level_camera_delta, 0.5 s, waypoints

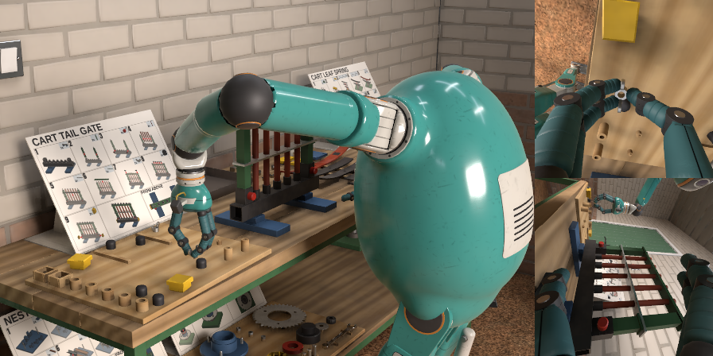R 232 561 1999, -75 -21 -62, 28 -96 -2, 126, tips 0 -75 146, 12 74 147, -12 74 147. L -163 601 1545, 0 100 0, -93 0 37, 6, tips 0 11 145, 12 -11 146, -12 -12 147. Base. Camera 1523, 0 28 96, 100 1 0

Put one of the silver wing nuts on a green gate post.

R500500500t500500500i500500500m500500500 L559339606501510500494t500493497i500504498m500507497
